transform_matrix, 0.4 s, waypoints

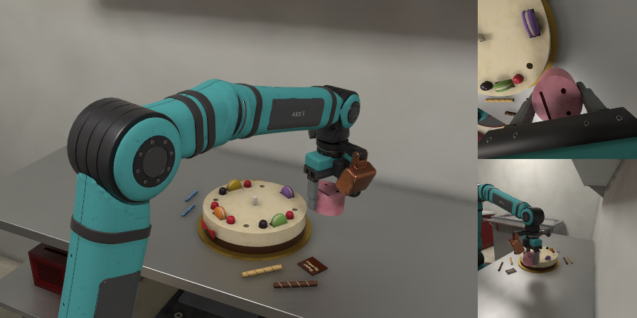R 737 -215 905, 0 1 -100, 83 -56 0, 73. Camera -293 -430 1489, 83 35 -43, 39 -92 1
matrix: 0.565 0.825 0.001 0.737 0.825 -0.565 0.007 -0.215 0.007 -0.003 -1.000 0.905; gripper: 0.073

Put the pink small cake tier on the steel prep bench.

matrix: 0.569 0.822 0.000 0.744 0.822 -0.569 -0.011 -0.260 -0.009 0.007 -1.000 0.835; gripper: 0.069
